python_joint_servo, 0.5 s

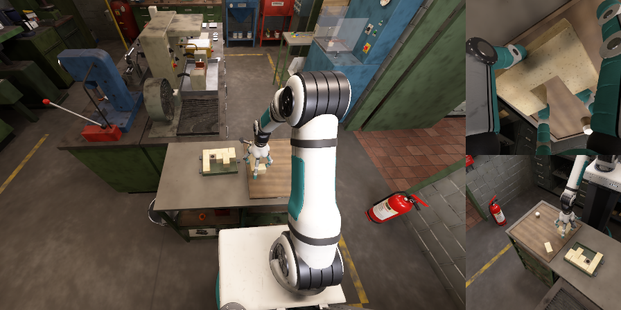R joints -1 34 112 0 34 88, 549 13 125, 0 0 -100, 6 -100 0, 85, tips 0 -45 146, 89 -29 145, 30 44 147, -31 44 147, -100 -32 140. Torso joints 805. Base. Camera 17 182 893, 60 -4 -80, -7 -100 0
arm.servo_j([-0.024, 0.598, 1.953, -0.002, 0.592, 1.537])
arm.gripper.move(0.085)
arm.move_thumb(0.000, -0.045, 0.146)
arm.move_index(0.089, -0.029, 0.145)
arm.move_middle(0.030, 0.044, 0.147)
arm.move_ring(-0.031, 0.044, 0.147)
arm.move_little(-0.100, -0.032, 0.140)
torso.move(0.805)
base.move(0.000, 0.000, 0.000)

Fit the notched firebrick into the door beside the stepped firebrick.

arm.servo_j([-0.100, 0.616, 1.912, 0.005, 0.610, 1.250])
arm.gripper.move(0.070)
arm.move_thumb(0.000, -0.018, 0.136)
arm.move_middle(0.021, 0.021, 0.141)
arm.move_ring(-0.022, 0.021, 0.141)
